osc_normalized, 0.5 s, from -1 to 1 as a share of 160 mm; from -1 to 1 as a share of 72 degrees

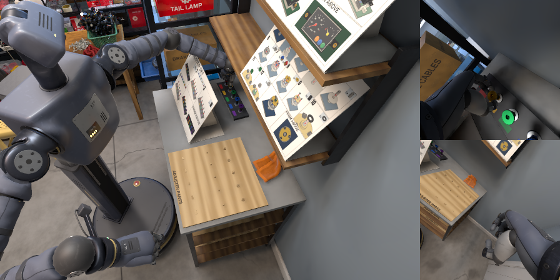R 442 -300 351, 0 1 -100, 76 65 0, 11, tips 17 28 107, 17 66 108, 6 43 74, -10 40 66, -21 39 60. L 416 696 69, 4 -13 -99, 31 -94 14, 21, tips 16 -30 124, 24 -66 125, 6 -65 125, -10 -40 66, -21 -39 59. Base. Camera 661 -401 1082, -19 55 -81, 95 31 -1

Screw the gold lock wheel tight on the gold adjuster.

[0.000, 0.000, 0.000, 0.000, 0.000, 0.000, 0.76, 0.000, 0.000, 0.000, 0.000, 0.000, 0.000, 0.000, 0.000, 0.000, 0.000, 0.000, 0.000, 0.000, 0.000, 0.000, 0.008, -0.007, 0.001, -0.003, 0.001, -0.738, 0.92, 0.004, -0.040, -0.014, -0.003, 0.029, -0.006, 0.000, 0.026, -0.006, 0.000, 0.001, -0.023, 0.002, -0.001, -0.023, 0.000, 0.000, 0.000]
